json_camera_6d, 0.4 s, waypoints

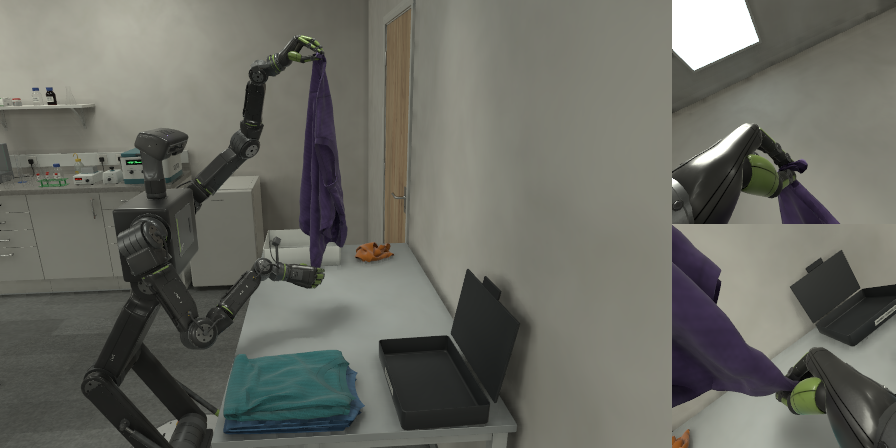R -56 170 1647, 53 9 84, 83 15 -54, 0, tips 14 46 124, 19 52 126, 4 47 126, -13 47 122, -27 49 110. L -55 -545 1465, 94 30 -17, -23 91 35, 0, tips 16 -37 125, 22 -52 126, 9 -51 126, -13 -47 122, -27 -49 110. Base. Camera 852, -2 -95 -30
{"right": {"position": [-0.056, 0.170, 1.647], "rotation": [0.171, -0.985, -0.008, 0.830, 0.148, -0.538], "gripper": 0.000, "thumb": [0.014, 0.046, 0.124], "index": [0.019, 0.052, 0.126], "middle": [0.004, 0.047, 0.126], "ring": [-0.013, 0.047, 0.122], "little": [-0.027, 0.049, 0.110]}, "left": {"position": [-0.055, -0.545, 1.465], "rotation": [-0.256, 0.289, -0.922, -0.230, 0.909, 0.348], "gripper": 0.000, "thumb": [0.016, -0.037, 0.125], "index": [0.022, -0.052, 0.126], "middle": [0.009, -0.051, 0.126], "ring": [-0.013, -0.047, 0.122], "little": [-0.027, -0.049, 0.110]}, "base": [0.000, 0.000, 0.000]}

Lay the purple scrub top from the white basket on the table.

{"right": {"position": [-0.053, 0.171, 1.629], "rotation": [0.167, -0.986, -0.019, 0.822, 0.150, -0.549], "gripper": 0.000, "thumb": [0.021, 0.080, 0.103], "index": [0.019, 0.029, 0.115], "middle": [0.005, 0.036, 0.119], "ring": [-0.013, 0.047, 0.122], "little": [-0.027, 0.049, 0.110]}, "left": {"position": [-0.056, -0.546, 1.471], "rotation": [-0.256, 0.292, -0.921, -0.237, 0.905, 0.353], "gripper": 0.000, "thumb": [0.021, -0.077, 0.103], "index": [0.018, -0.027, 0.114], "middle": [0.005, -0.038, 0.119], "ring": [-0.013, -0.047, 0.122], "little": [-0.027, -0.050, 0.109]}, "base": [0.000, 0.000, 0.000]}
